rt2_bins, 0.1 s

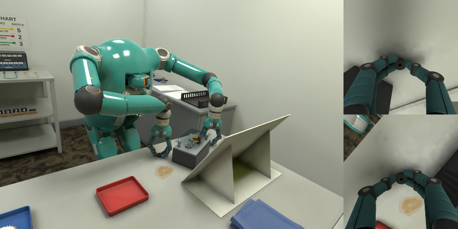R 404 -95 17, 0 -1 -100, 75 66 0, 16, tips 0 -17 145, 12 14 146, -12 17 146. L 505 173 16, -1 0 -100, 72 70 -1, 16, tips 0 18 145, 12 -14 146, -12 -17 146. Base. Camera 936 -712 519, -58 74 -35, 76 64 9

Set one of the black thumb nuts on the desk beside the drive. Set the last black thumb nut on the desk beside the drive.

0 128 128 129 128 128 128 214 128 127 128 128 129 128 128 130 128 128 128 130 128 128 128 213 128 129 128 128 127 128 128 127 128 128 128 128
